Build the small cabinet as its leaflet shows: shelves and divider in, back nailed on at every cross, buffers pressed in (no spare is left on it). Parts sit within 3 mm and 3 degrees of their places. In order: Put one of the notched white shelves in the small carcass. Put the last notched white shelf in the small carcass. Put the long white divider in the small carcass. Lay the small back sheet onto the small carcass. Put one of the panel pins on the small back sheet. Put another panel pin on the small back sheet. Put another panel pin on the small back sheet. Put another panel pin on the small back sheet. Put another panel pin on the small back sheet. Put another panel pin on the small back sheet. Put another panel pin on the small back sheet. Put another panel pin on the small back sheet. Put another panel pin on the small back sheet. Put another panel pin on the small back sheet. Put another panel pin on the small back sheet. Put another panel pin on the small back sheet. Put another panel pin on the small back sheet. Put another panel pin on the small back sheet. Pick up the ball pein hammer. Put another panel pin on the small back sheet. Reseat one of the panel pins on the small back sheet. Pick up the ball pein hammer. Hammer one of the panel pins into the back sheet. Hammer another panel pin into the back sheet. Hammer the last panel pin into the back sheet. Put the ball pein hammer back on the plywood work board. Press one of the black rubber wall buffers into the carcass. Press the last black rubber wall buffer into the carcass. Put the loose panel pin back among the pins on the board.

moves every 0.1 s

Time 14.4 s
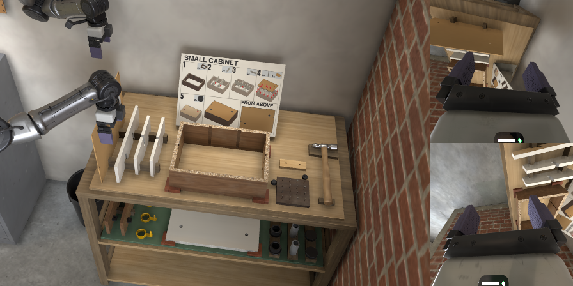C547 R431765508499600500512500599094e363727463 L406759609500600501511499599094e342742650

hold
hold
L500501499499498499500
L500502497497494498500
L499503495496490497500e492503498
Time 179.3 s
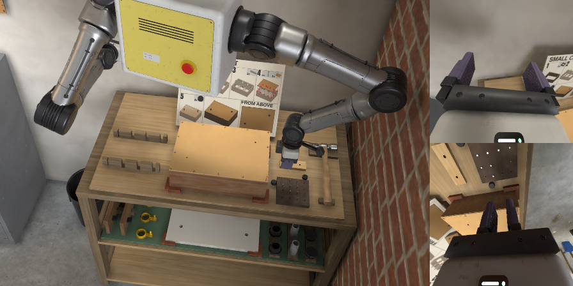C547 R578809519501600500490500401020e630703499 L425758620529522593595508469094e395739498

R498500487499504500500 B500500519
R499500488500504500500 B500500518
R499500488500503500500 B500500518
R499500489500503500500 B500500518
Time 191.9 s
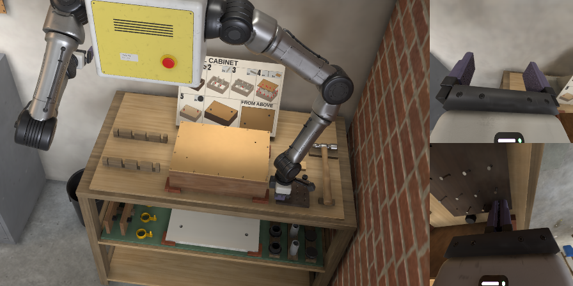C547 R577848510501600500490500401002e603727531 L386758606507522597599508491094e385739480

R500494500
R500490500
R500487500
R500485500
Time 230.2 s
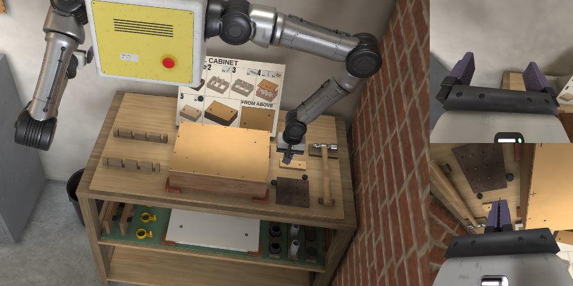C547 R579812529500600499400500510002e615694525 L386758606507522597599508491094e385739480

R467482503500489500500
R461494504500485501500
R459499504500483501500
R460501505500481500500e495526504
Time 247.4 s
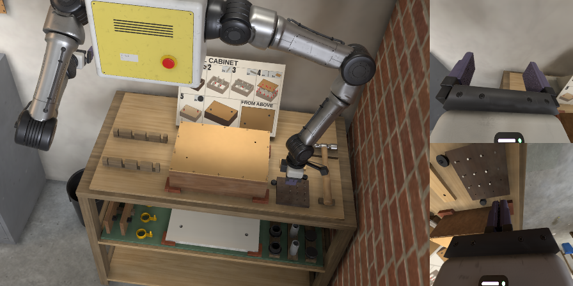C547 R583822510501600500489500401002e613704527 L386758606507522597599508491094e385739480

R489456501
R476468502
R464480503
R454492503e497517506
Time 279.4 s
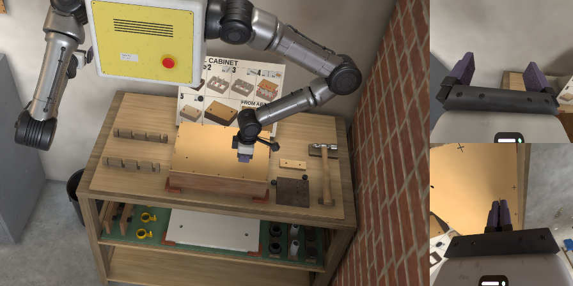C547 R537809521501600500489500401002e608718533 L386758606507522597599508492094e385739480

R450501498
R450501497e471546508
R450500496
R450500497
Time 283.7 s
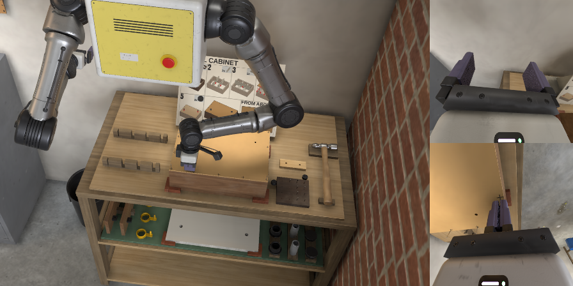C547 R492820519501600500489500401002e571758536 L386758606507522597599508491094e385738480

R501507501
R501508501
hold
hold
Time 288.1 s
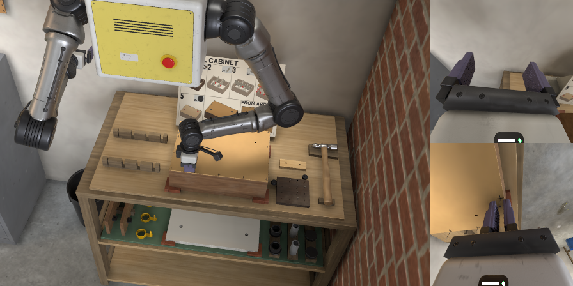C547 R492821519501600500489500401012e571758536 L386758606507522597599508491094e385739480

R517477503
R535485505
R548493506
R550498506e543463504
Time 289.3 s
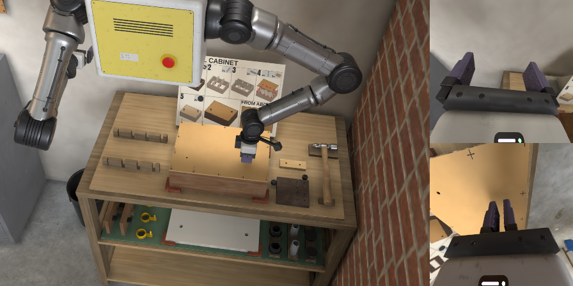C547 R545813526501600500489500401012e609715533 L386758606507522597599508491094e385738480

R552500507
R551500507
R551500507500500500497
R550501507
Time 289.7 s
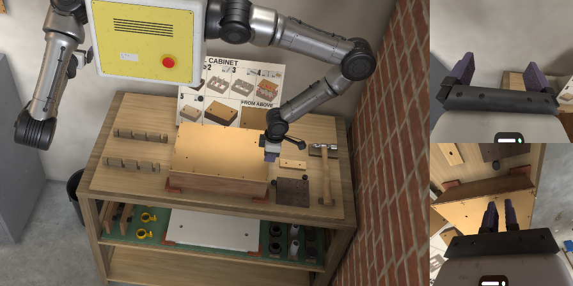C547 R566813528501600500489500401016e614700530 L386758606507522597599508491094e385738480

R548504507
R543510506
R530525505
R516541503e494531514
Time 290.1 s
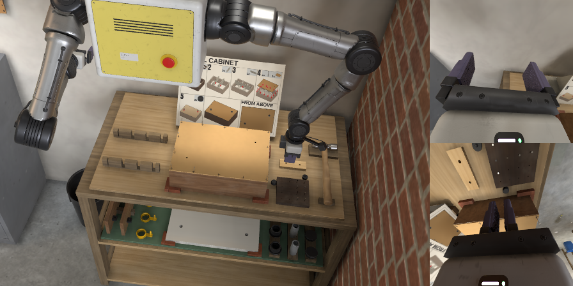C547 R584817530501600500489500401013e615695529 L386758606507522597599508491094e385738480

R504550502
R500549501
R500539499
R500528499
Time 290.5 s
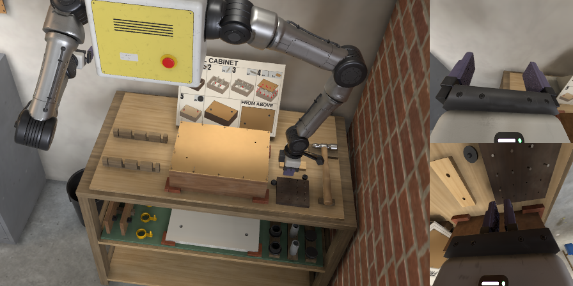C547 R585837531500600500489500401013e610712534 L386758606507522597599508492094e385738480

R501514500
hold
hold
hold
hold
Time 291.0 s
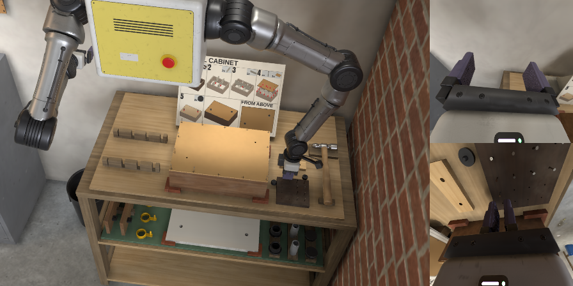C547 R585840531501600500489500401013e609716535 L386758606507522597599508491094e385738480

R499505500
R499510500500500500497
R499514500500500500507
R500514499
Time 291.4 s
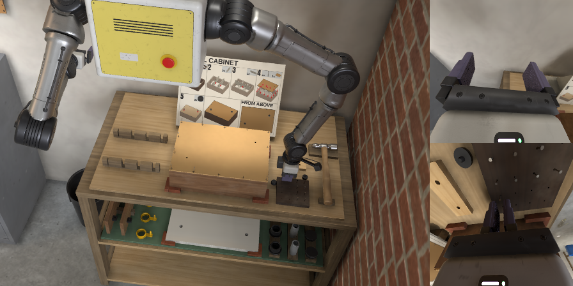C547 R585844531501600500489500401010e607719535 L386758606507522597599508491094e385738480

R500512499
R500509500
R500505501
hold
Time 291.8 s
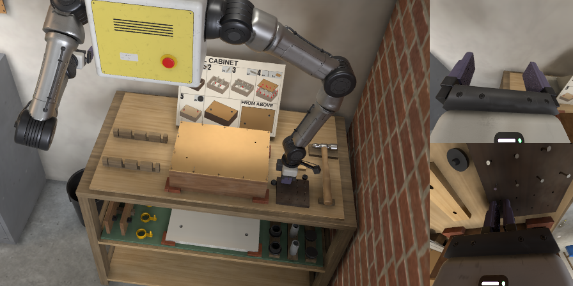C547 R585847531501600500489500401010e605722535 L386758606507522597599508491094e385738480

hold
R500500500500500500490
hold
hold
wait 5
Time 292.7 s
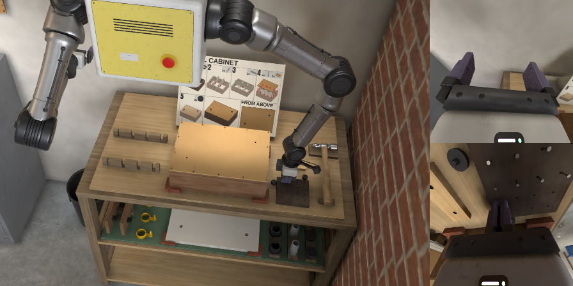C547 R585848531501600500489500401002e605722535 L386758606507522597599508491094e385738480

hold
hold
R500490499
R500477499
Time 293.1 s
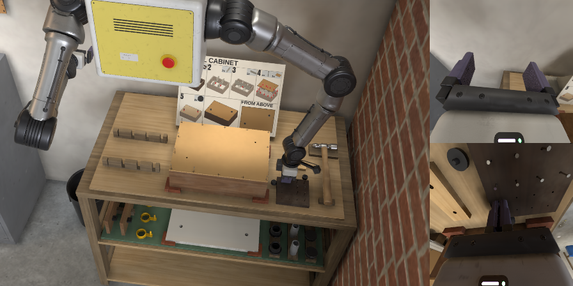C547 R585846531501600500489500401002e606721535 L386758606507522597599508491094e385738480

R501464500
R501456501
R500452500
R499452500
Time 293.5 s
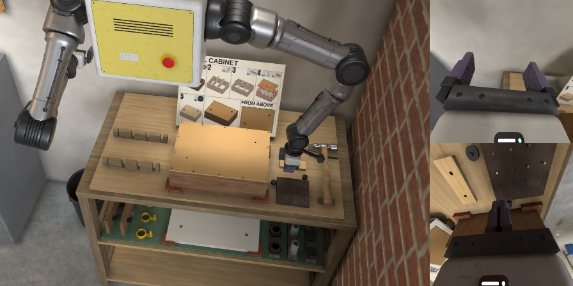C547 R585829531501600500489500401002e612706533 L386758606507522597599508491094e385738480

R497454502
R492456506
R482466513
R472478520
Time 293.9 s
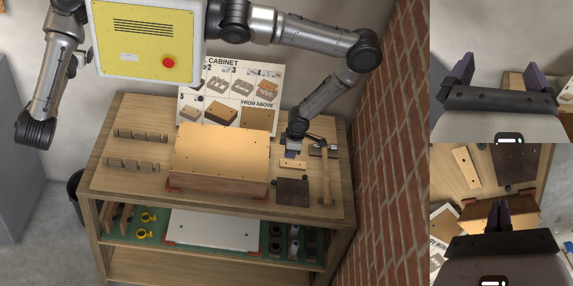C547 R583813532501600500489500401002e615692528 L386758606507522597599508491094e385738480

R464491525
R461497528
R461500528e496524520
R460501528
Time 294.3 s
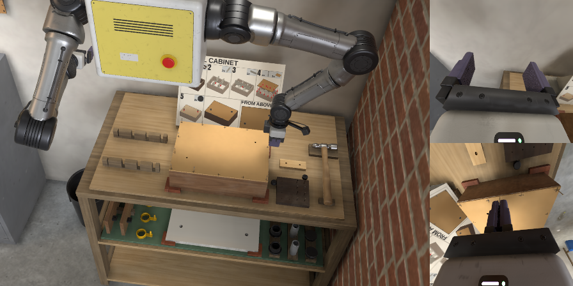C547 R567809544501600500489500401002e614698533 L386758606507522597599508491094e385739480

R460501529
R459501528
R460500528
R461500528
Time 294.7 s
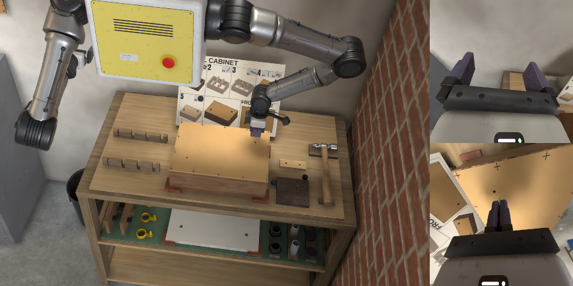C547 R552810554501600500489500401002e611710543 L386758606507522597599508492094e385739480

R461500528
R461500528e482527532
R460499528
R461501528
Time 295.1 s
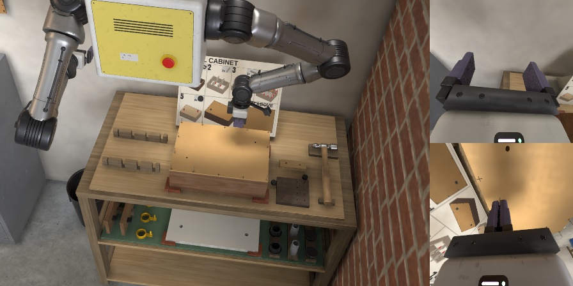C547 R535810567501600500489500401002e604721556 L386758606507522597599508492094e385739480

R462509526
R466516524
R477520516
R490519507
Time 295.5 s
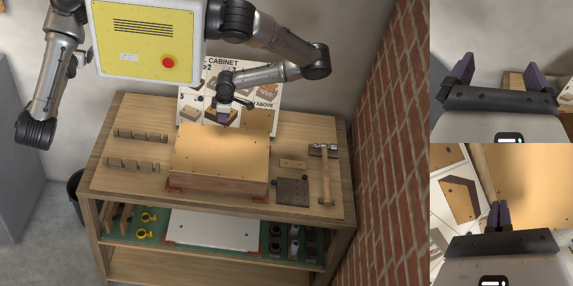C547 R521815577501600500489500401002e593732566 L386758606507522597599508492094e385739480

R499512501
hold
R500500500
hold
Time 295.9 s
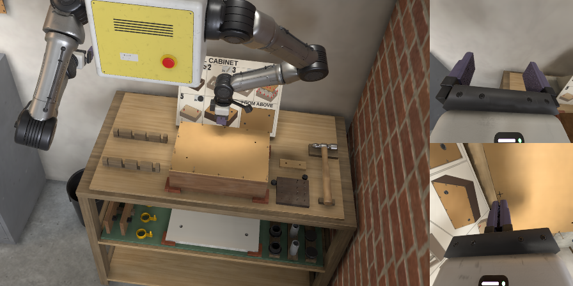C547 R521818577501600500489500401002e592733566 L386758606507522597599508491094e385739480

hold
R500502500
R499504500
R499505500
R499504501
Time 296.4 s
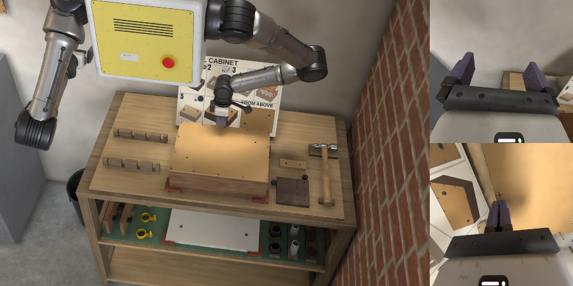C547 R520819577501600500489500401002e592734566 L386758606507522597599508491094e385739480

R500502501
hold
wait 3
R500501500
hold
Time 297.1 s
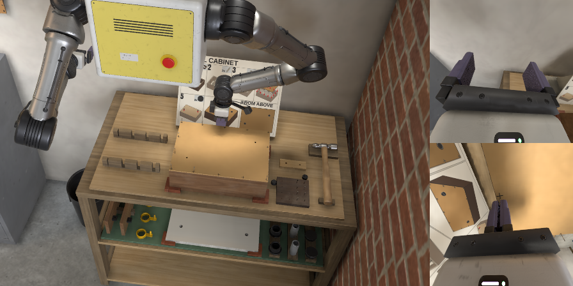C547 R521820577501600500489500401002e591734566 L386758606507522597599508491094e385739480

R500502500
R500502500
R500503499
hold
R501503499
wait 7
R500504500
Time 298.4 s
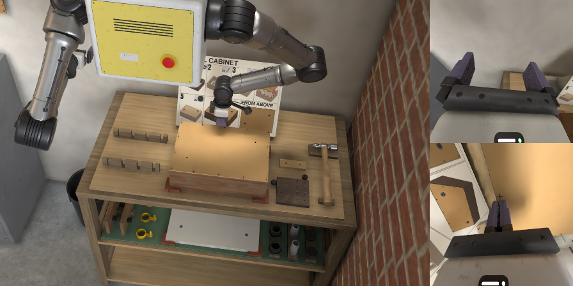C547 R521820577501600500489500401002e591734566 L386758606507522597599508491094e385739480

R500505500
hold
R501507499
hold
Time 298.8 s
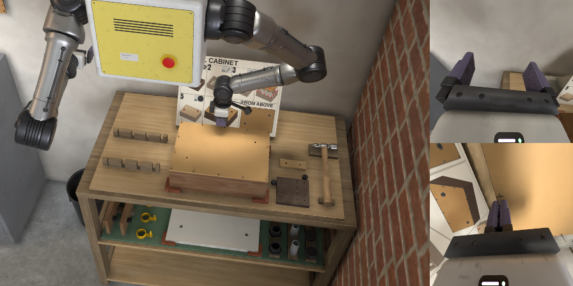C547 R521820578501600500489500401002e591735566 L386758606507522597599508491094e385738480

R501507499
hold
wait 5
R500507498
hold
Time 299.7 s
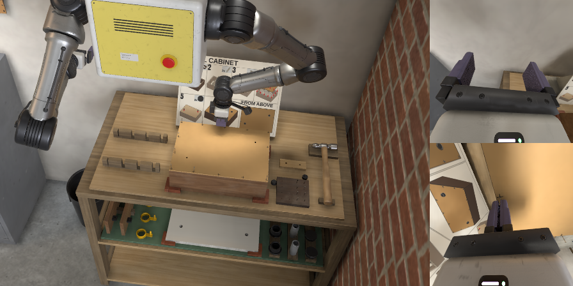C547 R521821578502600500489500401002e591735566 L386758606507522597599508491094e385739480

hold
hold
hold
R500508499
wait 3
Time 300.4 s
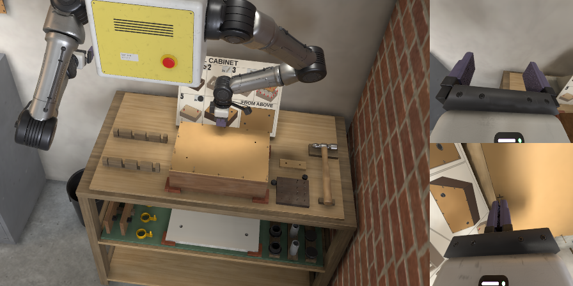C547 R521821578502600500489500401002e591735566 L386758606507522597599508491094e385738480

hold
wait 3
R500506499e500500502
R500504499
R500503499
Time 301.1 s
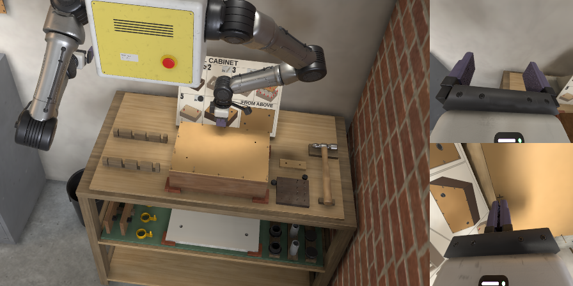C547 R521821578501600500489500401002e591734567 L386758606507522597599508491094e385739480

R500502499
hold
R500501500
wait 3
R500501499500500500514
R500501499500500500510
hold
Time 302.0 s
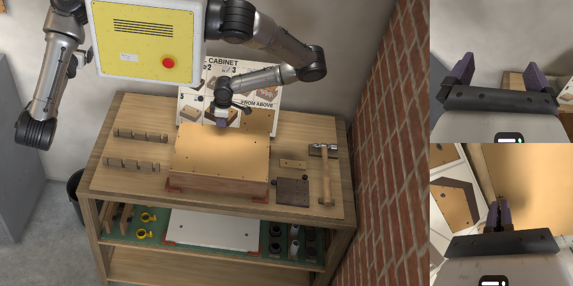C547 R521821577501600500489500401009e591734567 L386758606507522597599508491094e385739480

hold
hold
hold
hold
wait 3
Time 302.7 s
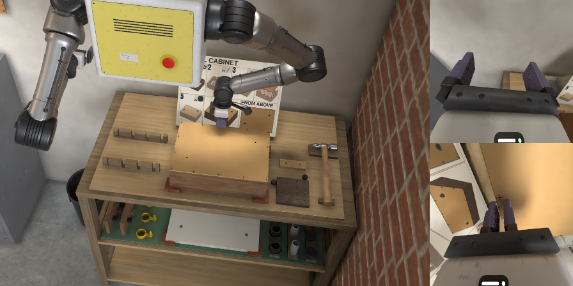C547 R521821577501600500489500401012e591734567 L386758606507522597599508491094e385739480

R499490500
R501480498
R512477489
R524483479
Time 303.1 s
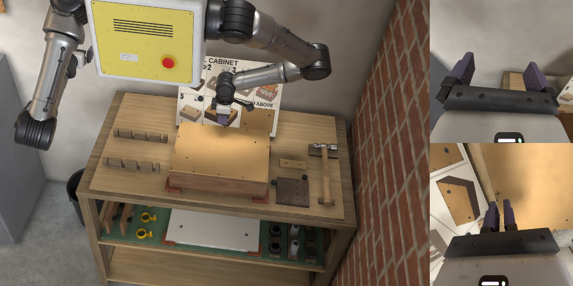C547 R522815576501600500489500401012e594731565 L386758606507522597599508491094e385739480

R532491470
R534497467
R534499466
R535500466
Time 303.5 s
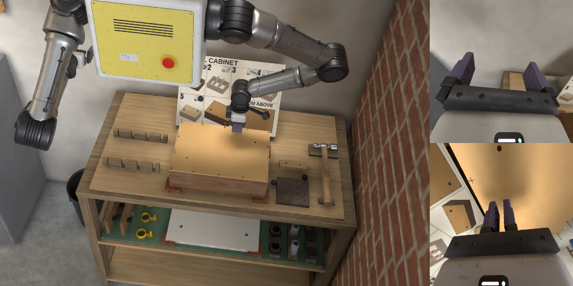C547 R535812563501600500489500401012e604722553 L386758606507522597599508491094e385739480

R535500466
R535501466
R535500467
R535500466
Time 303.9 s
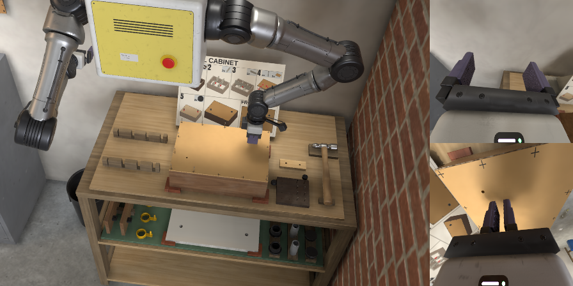C547 R551812547501600500489500401012e610712541 L386758606507522597599508491094e385739480

R536500466
R536500466500500500504
R536500467
R536500467
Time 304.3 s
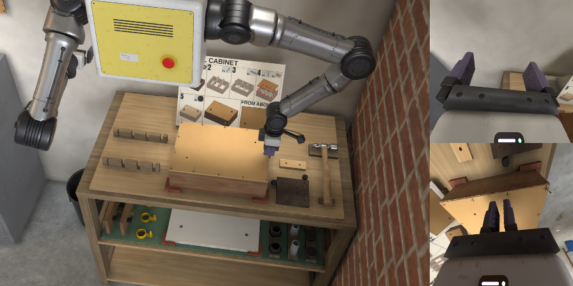C547 R566812533501600500489500401014e614701532 L386758606507522597599508491094e385739480

R536501467
R536501467500500500497
R535500466
R534500466
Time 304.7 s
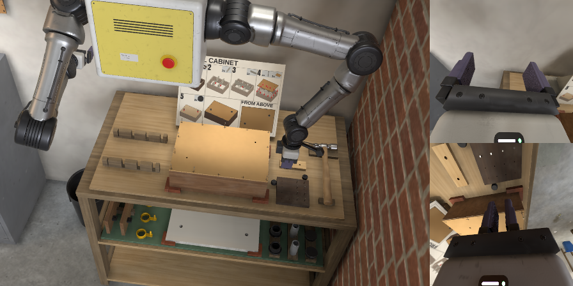C547 R578813521501600500489500401016e615693527 L386758606507522597599508491094e385739480

R531506469
R527515474
R517530483
R509541490e492540509
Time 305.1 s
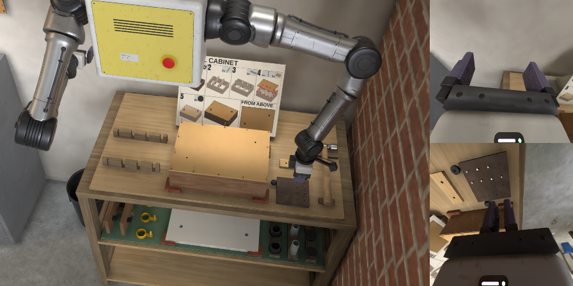C547 R590821510501600500489500401013e614696525 L386758606507522597599508491094e385739480

R502548496
R500547500
R499538500
R499526500
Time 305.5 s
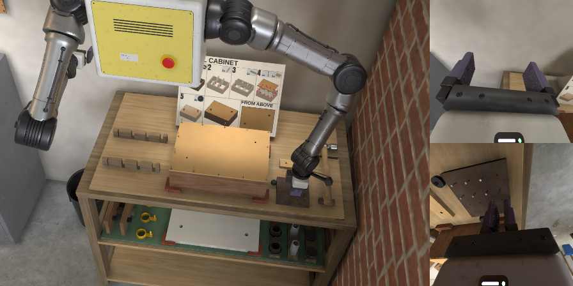C547 R590838509501600500489500401013e609714528 L386758606507522597599508492094e385739480

R500513500
R501504500500500500504
hold
hold
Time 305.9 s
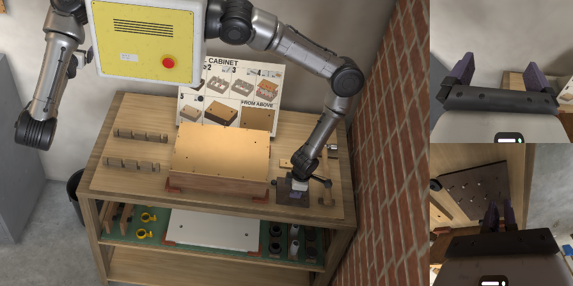C547 R590840509501600500489500401014e608717528 L386758606507522597599508491094e385739480

hold
R499500500500500500497
hold
hold
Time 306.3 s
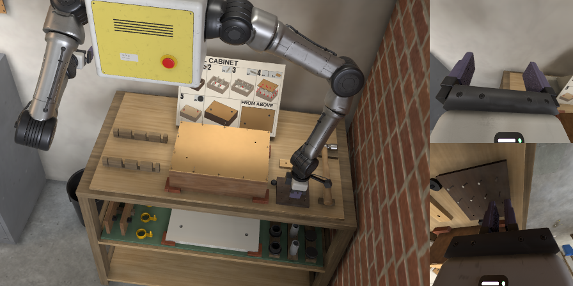C547 R590840509501600500489500401014e608717529 L386758606507522597599508491094e385739480

hold
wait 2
R501505500
R502510501500500500496
R501514500
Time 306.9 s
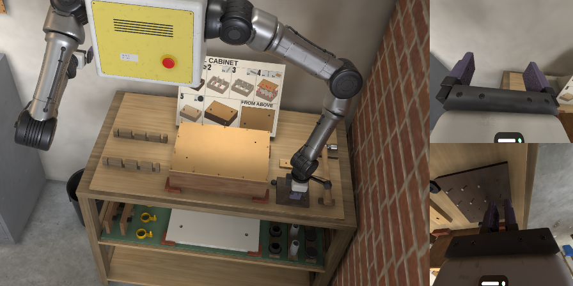C547 R590843509500600500489500401014e607718528 L386758606507522597599508491094e385739480

R501514500
R500512499
R501508500
R500505500
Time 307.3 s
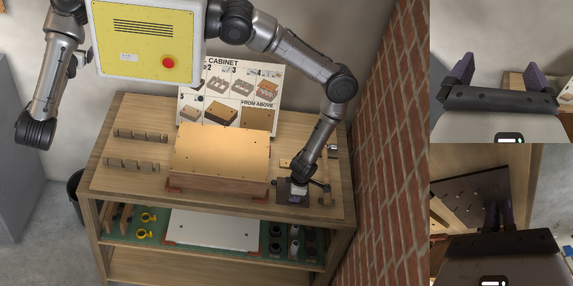C547 R590847509501600500489500401010e605722528 L386758606507522597599508491094e385739480

hold
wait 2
R500500500500500500490
hold
hold
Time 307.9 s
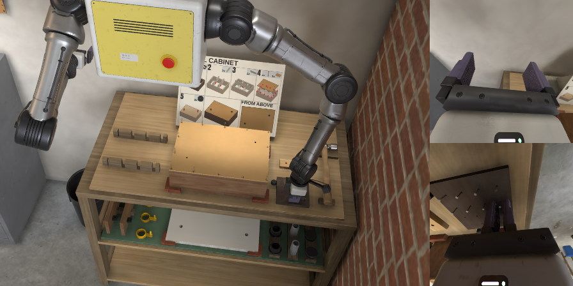C547 R590847509500600500489500401006e605723528 L386758606507522597599508491094e385739480

hold
hold
hold
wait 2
R500490500
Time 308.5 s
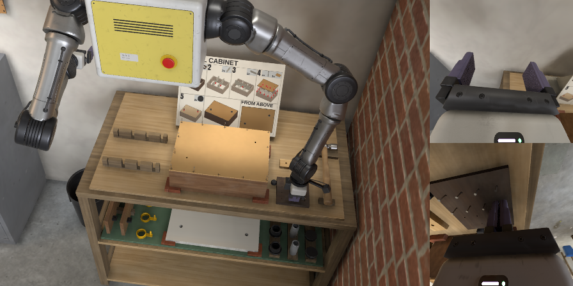C547 R590847509500600500489500401002e605723528 L386758606507522597599508491094e385739480

R500478500
R501465500
R501458500
R501454500
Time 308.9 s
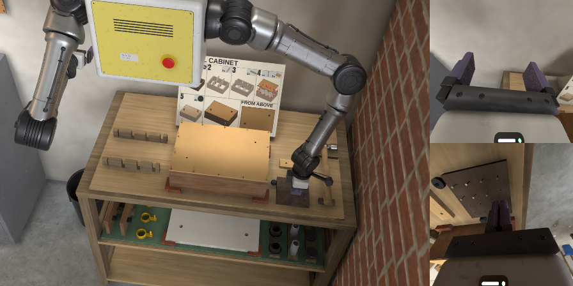C547 R590837509501600500489500401002e610712528 L386758606507522597599508491094e385739480

R500453500
R497454501
R492456501
R481465502500500500500
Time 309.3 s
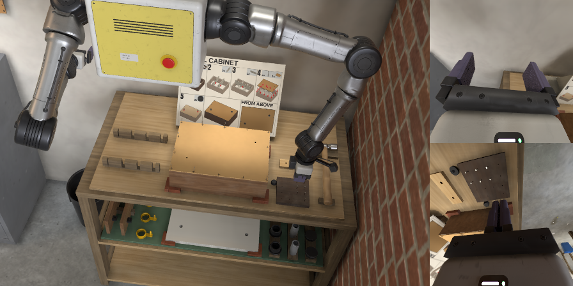C547 R589816509501600500489500401002e615694525 L386758606507522597599508491094e385739480

R470475503
R459488504
R455496504
R453500504e496526508
